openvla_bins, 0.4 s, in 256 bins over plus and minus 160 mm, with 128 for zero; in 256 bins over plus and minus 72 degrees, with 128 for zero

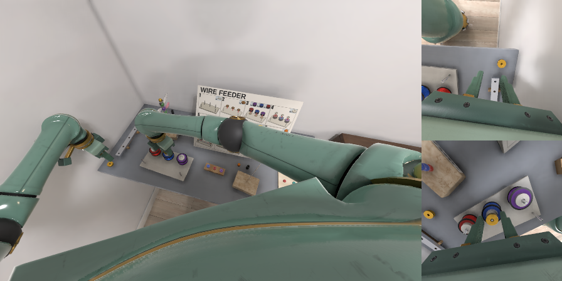R -203 47 641, 0 53 85, 81 49 -31, 36. L -451 69 605, 0 53 85, -91 -36 22, 38. Base. Head -15 58. Camera 641, 0 -53 -85

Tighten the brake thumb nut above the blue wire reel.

128 128 127 128 128 128 1 128 128 128 128 128 128 88 128 128 128 128 128
